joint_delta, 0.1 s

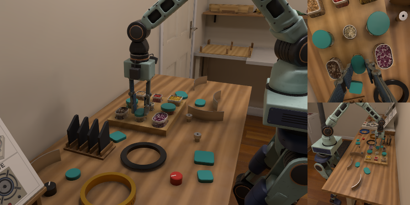R joints -36 39 -20 95 17 49 98, 523 195 75, 0 0 -100, -100 -2 0, 37. Torso joints 406. Base. Camera 149 1008 496, 33 -85 -41, -93 -37 0

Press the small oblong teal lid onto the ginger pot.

R501503501499501498499464 B500500500
